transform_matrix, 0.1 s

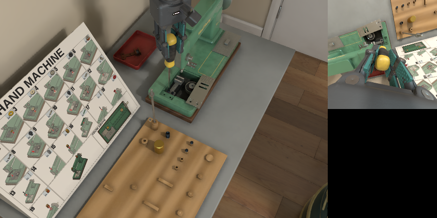R 901 9 231, 0 1 -100, 72 69 1, 27. Base. Camera 727 605 840, 17 -54 -82, -96 -29 -1
matrix: -0.693 0.721 -0.001 0.901 0.721 0.693 0.010 0.009 0.007 0.006 -1.000 0.231; gripper: 0.027
base: 0.000 0.000 0.000

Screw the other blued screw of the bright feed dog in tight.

matrix: -0.557 0.830 0.001 0.901 0.830 0.557 0.010 0.010 0.008 0.006 -1.000 0.229; gripper: 0.000
